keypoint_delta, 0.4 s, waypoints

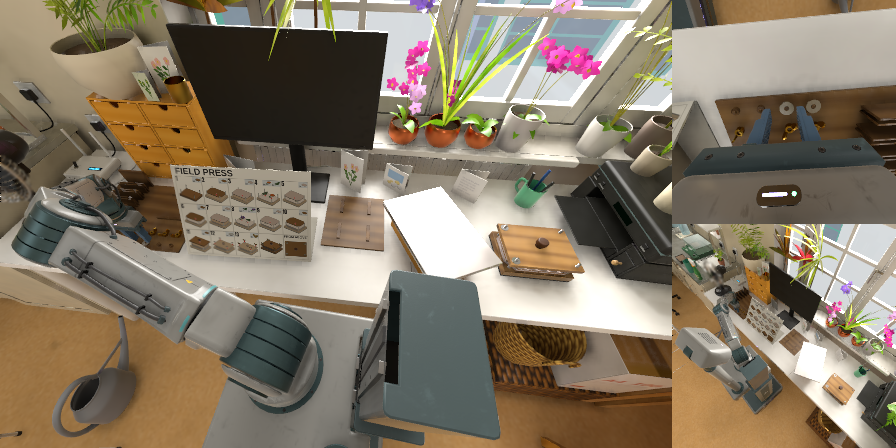R -652 721 492, 0 100 0, -99 0 10, 36. Base. Head -80 53. Camera 773, 0 80 61, 100 0 0

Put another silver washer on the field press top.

R497526504 B500500500
